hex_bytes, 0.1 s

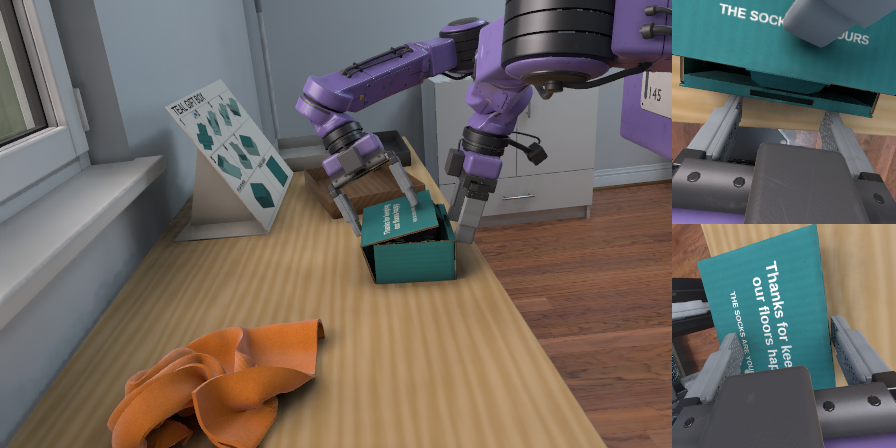R 46 312 847, 38 85 -37, -90 44 7, 90. L 164 337 836, -29 96 2, 7 0 100, 80. Base. Camera 1172, -4 35 93, 99 11 0

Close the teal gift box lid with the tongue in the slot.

7FB7ED80C8008008000B380080080080080080025C800800800
